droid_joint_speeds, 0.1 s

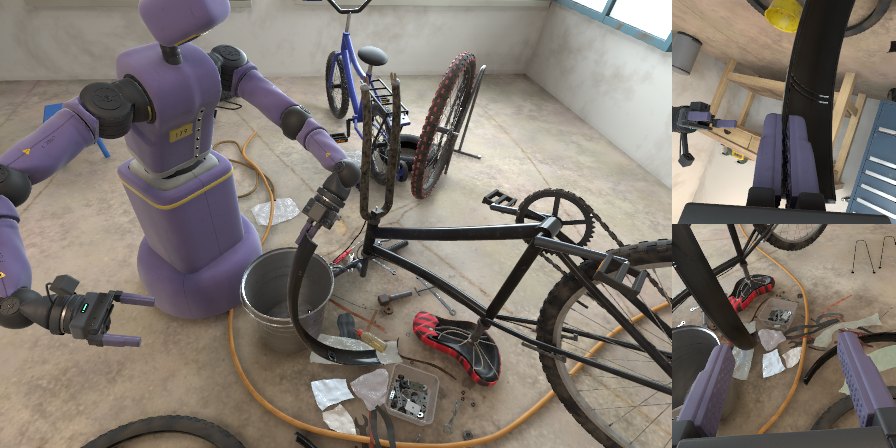R joints 76 81 -85 64 10 58 -117, 473 -370 590, 72 64 -26, 67 -75 0, 68. L joints 90 8 -56 39 -78 75 -60, 544 -34 566, -6 -77 -63, 96 12 -24, 3. Torso joints 6. Camera 941 -456 1158, -43 59 -68, 79 61 3

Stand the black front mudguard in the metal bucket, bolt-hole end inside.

[0.00, 0.00, 0.00, 0.00, 0.00, 0.00, 0.00, 0.01, -0.02, 0.06, 0.01, 0.02, 0.01, 0.03, -0.03, 0.99, 0.000]
